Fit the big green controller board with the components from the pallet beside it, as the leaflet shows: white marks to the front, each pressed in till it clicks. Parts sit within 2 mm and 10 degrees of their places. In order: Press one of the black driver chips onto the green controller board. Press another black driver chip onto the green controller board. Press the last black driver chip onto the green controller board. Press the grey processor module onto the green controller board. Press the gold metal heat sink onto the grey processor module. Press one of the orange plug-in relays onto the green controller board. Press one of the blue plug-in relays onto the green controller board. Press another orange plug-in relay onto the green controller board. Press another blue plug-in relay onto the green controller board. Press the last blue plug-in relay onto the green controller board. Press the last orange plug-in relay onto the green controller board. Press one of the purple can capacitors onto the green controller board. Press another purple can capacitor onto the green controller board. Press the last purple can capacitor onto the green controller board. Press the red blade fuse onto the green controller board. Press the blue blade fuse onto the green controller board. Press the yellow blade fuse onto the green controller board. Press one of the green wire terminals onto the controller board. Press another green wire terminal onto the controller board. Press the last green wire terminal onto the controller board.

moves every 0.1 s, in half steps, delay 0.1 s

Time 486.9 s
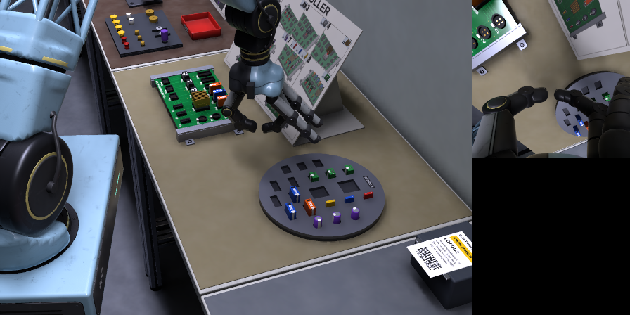C538 R517707542507600499598493483009t500482658i530622659m500515660r470624657e460544499

R545504404500450500500
R543504406500456500500
R542506410499464502500
R541512414499474502500
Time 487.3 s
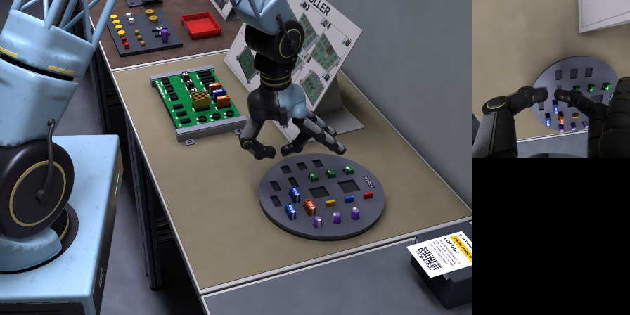C538 R527708519506600502597494523009t500482658i530622659m500515660r470624657e478539481

R532516428500486500500
R524516444
R514516465
R508518481
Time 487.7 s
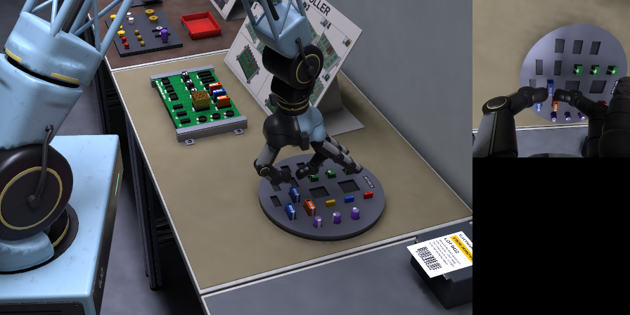C538 R532711507506600502595494530009t500482658i530622659m500515660r470624657e484539475

R504514493
R500510497
hold
hold
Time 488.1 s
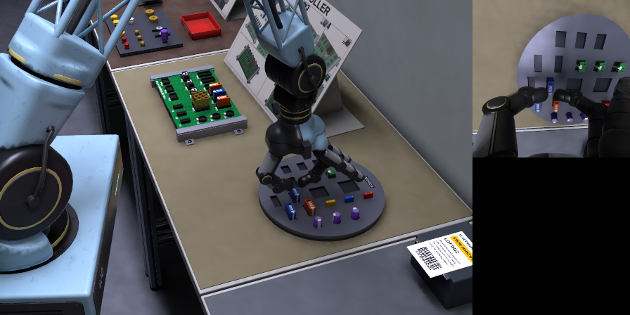C538 R533714506506600502595494529009t500482658i530622659m500515660r470624657e487541475

hold
R502508501
R502518501
R499518502
R499512502
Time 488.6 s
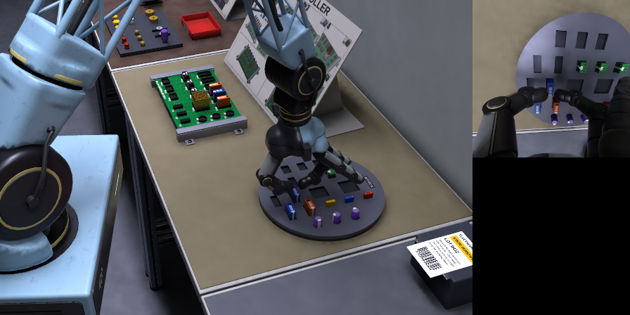C538 R533717506506600502595494529009t500482658i530622659m500515660r470624657e489543477

hold
hold
hold
hold
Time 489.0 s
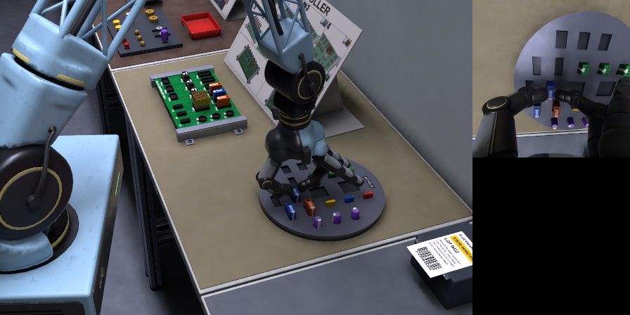C538 R533718506506600502595494529009t500482658i530622659m500515660r470624657e489543477

Ri500502498m500499500
Rt500502499i500501499m500496498r500499500
Rt500502500i500502498m500498500r500500499
Rt500502499m500498499r500501499
Rt500503498i500501499m500496498r500497502
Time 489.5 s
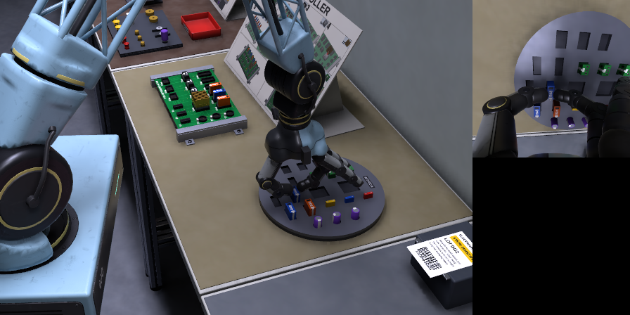C538 R533718506506600502595494529007t500483658i530621660m500513660r470623658e489543477

Ri500499501r500496504
R498496499i500498502r500493506
R500490500t500503499i500497502m500495498r500494505
R500482500i500496503r500492506
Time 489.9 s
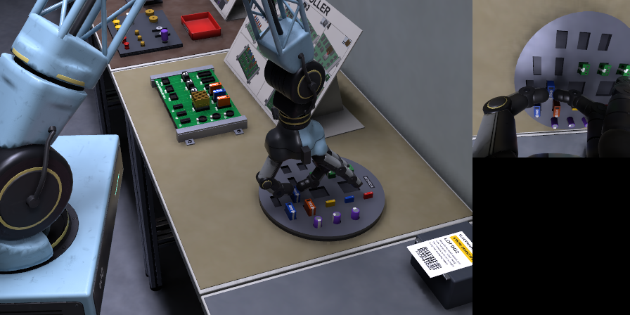C538 R533717506506600502595494529006t500484657i530619662m500513659r470620660e489543477

R500472500t500504498i500496503m500493497r500492506
R500470500t500505498i500492506m500492496r500492505
R500472500i500492505r500492505
R500480500i500492505r500492505
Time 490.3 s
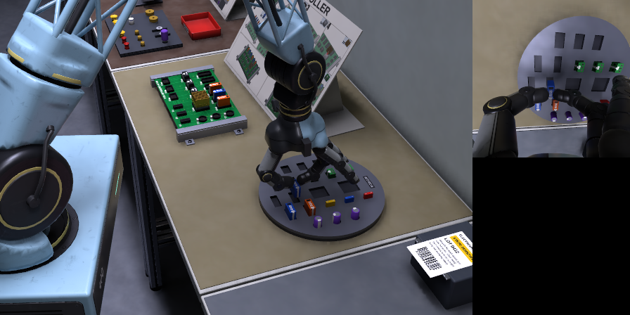C538 R533712506506600502595493529005t500484658i530614666m500513660r470611667e486540475

R500486500t500504498i500494504m500493497r500492505
R500492500i500492505m500494497r500492505
Ri500493504r500493504
Rt500503498i500497501m500495497r500496502
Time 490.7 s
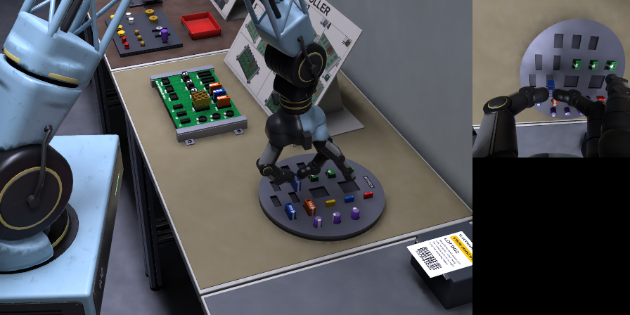C538 R533709506506600502595494529005t500484658i530604673m500513660r470601674e484538473

Rr500499500
Ri500499500
Ri500512493r500512493
hold
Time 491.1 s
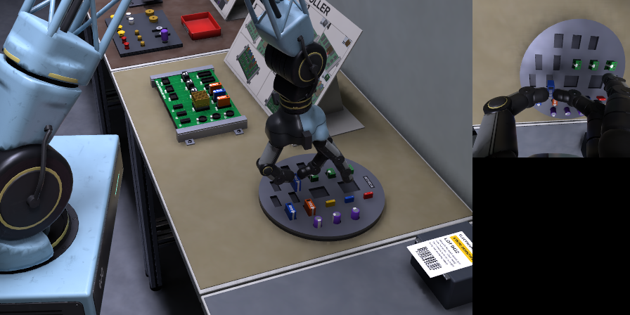C538 R533709506506600502595494529005t500484658i530603673m500513660r470600674e484538473

Ri500512493r500512493
Ri500511492r500511492
Rr500511492
Ri500504496r500511492
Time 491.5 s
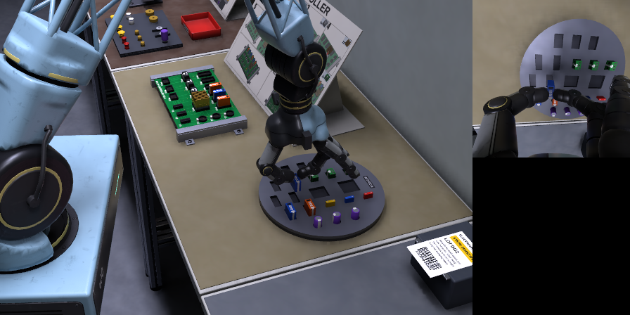C538 R533709506506600502595494529005t500484658i530617664m500513660r470613666e484538473

Ri500504496r500509493
Ri500504496r500507494
hold
hold
R496478507500504500500
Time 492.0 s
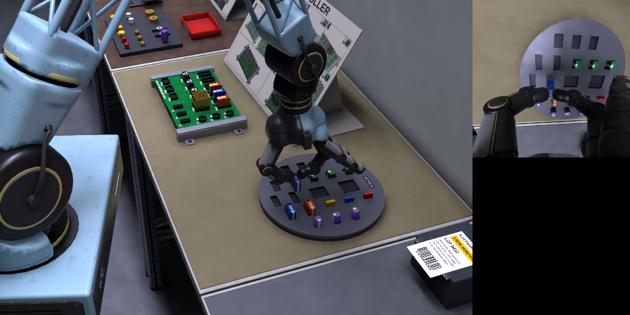C538 R533709506506600502595494529005t500484658i530617664m500513660r470624658e484538473

R490460521500510500500
R477456546500524500500
R469464571499538502500
R463476584499548502500
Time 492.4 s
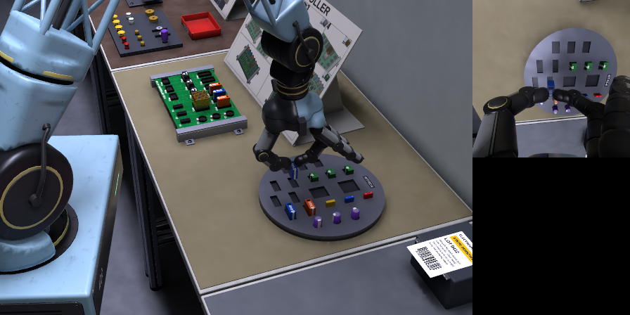C538 R531702511506600502598494520005t500484658i530617663m500513660r470624658e477535474

R462486585499554502500
R462490585499560502500
R462492591500566500500
R459494594500570500500
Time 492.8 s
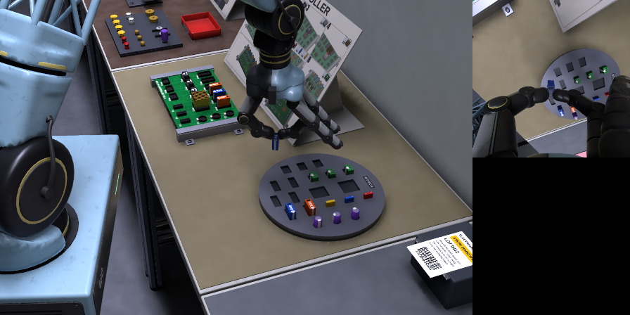C538 R523698529505600499598495479005t500484658i530617663m500513660r470624657e465537487

R457496594502572501500
R455498596502574501500
R454500597501570498500
R453500599501564498500
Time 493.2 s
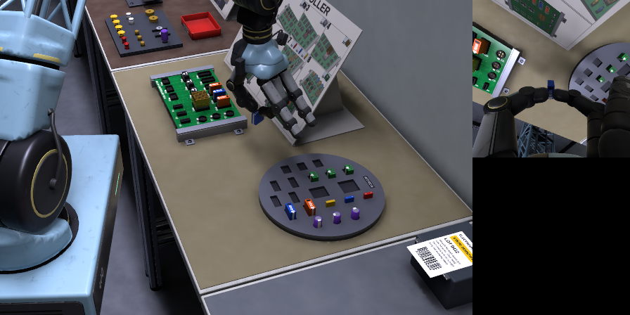C538 R514697550503600497572496431005t500484658i530617663m500513660r470624657e452543501

R454500597503556500500
R455502596502542501500e452544551
R455504596502524501500
R454506597501510498500
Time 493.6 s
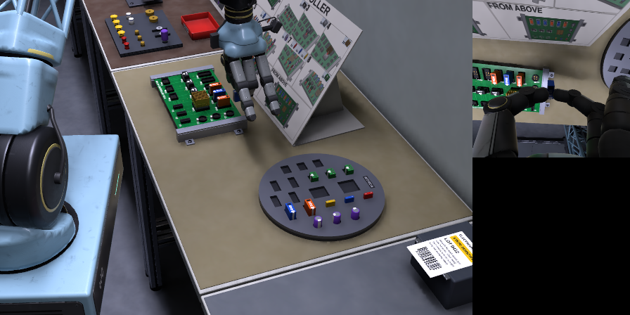C538 R504697571501600496538496408005t500484658i530617663m500513660r470624657e440552513

R455508596
R457512594
R458520590
R464528580
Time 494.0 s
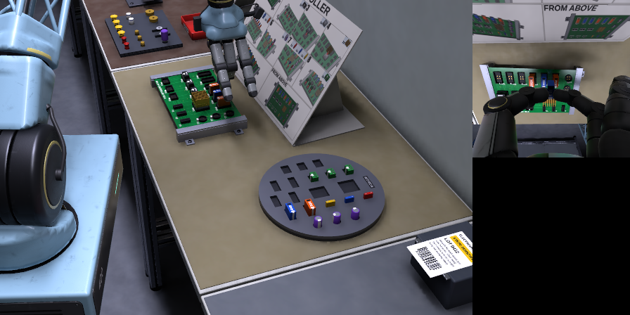C538 R494699592502600496533496406005t500484658i530617663m500513660r470624657e434563522

R471536562
R482538540
R492532519
R498524506
